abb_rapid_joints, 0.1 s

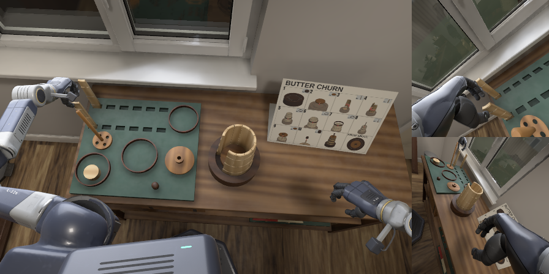R joints 90 97 -94 100 125 -61 -55, 404 -340 353, 0 0 -100, 57 82 0, 32, tips 15 23 124, 24 70 126, 6 70 125, -10 40 66, -22 38 59. L joints 90 86 -107 67 97 -37 -6, 449 625 243, 0 0 -100, -95 -32 0, 32, tips 15 -23 125, 24 -70 125, 6 -70 125, -10 -40 66, -21 -39 59. Torso joints 731. Base. Camera 123 -34 1195, 36 14 -92, 38 -93 0
T_ROB_R: MoveAbsJ [90.4,96.6,-93.8,99.9,125.5,-61.2,-54.8], vmax, fine, tool0;
T_ROB_R: g_MoveTo 31.8;
T_ROB_R: Set_thumb [14.8,23.3,124.5];
T_ROB_R: Set_index [24.1,70.4,125.9];
T_ROB_R: Set_middle [6.2,69.9,125.0];
T_ROB_R: Set_ring [-10.0,39.9,65.9];
T_ROB_R: Set_little [-21.7,38.5,59.5];
T_ROB_L: MoveAbsJ [89.6,86.5,-106.7,66.8,97.2,-36.5,-6.5], vmax, fine, tool0;
T_ROB_L: g_MoveTo 31.7;
T_ROB_L: Set_thumb [15.1,-23.2,124.7];
T_ROB_L: Set_index [23.7,-69.8,125.4];
T_ROB_L: Set_middle [6.2,-70.1,125.4];
T_ROB_L: Set_ring [-10.2,-40.3,66.0];
T_ROB_L: Set_little [-21.3,-39.4,59.2];
Set_torso [731.3];
Set_base [0.0,0.0,0.0];

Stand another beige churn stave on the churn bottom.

T_ROB_R: Set_thumb [14.9,22.9,124.4];
T_ROB_R: Set_index [23.3,71.3,125.9];
T_ROB_R: Set_middle [6.2,69.4,124.9];
T_ROB_R: Set_ring [-10.0,39.8,65.9];
T_ROB_R: Set_little [-21.5,38.5,59.5];
T_ROB_L: MoveAbsJ [89.2,83.0,-106.9,64.9,96.1,-34.5,-8.0], vmax, fine, tool0;
T_ROB_L: g_MoveTo 32.1;
T_ROB_L: Set_thumb [14.9,-22.4,124.3];
T_ROB_L: Set_index [23.8,-70.0,125.4];
T_ROB_L: Set_middle [6.3,-70.1,125.4];
T_ROB_L: Set_ring [-10.3,-40.2,66.0];
T_ROB_L: Set_little [-21.8,-39.6,59.0];
